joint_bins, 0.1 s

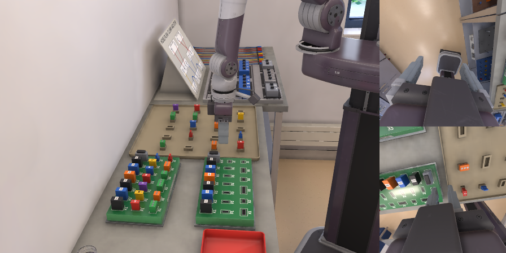R joints 26 41 20 109 0 9 35, 369 -339 94, 1 0 -100, -87 -49 0, 26. L joints 1 39 19 80 0 43 -1, 523 195 193, 0 0 -100, 0 -100 0, 94. Torso joints 832. Base. Camera 1205 176 644, -70 -54 -46, -59 81 -4

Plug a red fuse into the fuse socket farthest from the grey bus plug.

132 123 135 139 124 116 128 70 128 128 128 128 128 128 128 255 128 128 128 128
